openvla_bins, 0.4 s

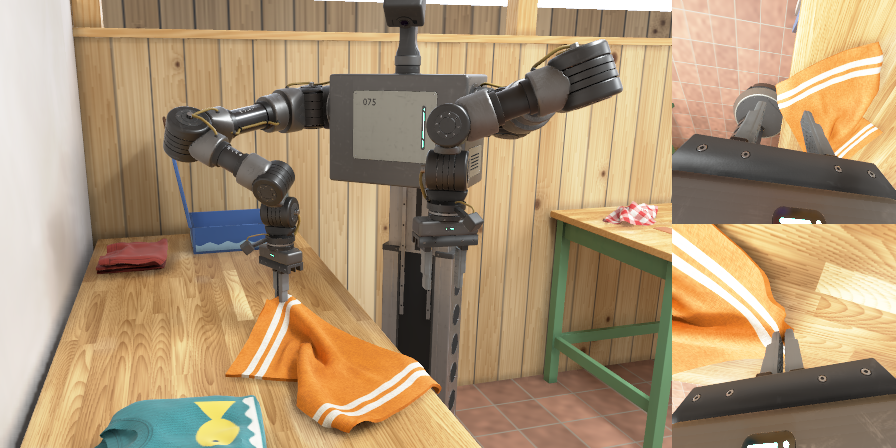R -131 172 1489, -1 97 24, -68 -18 71, 5. L 197 106 1153, 0 97 24, -98 4 -17, 50. Base. Camera 590, 0 -97 -24

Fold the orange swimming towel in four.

140 132 111 128 113 124 7 126 128 128 128 128 128 116 128 128 113
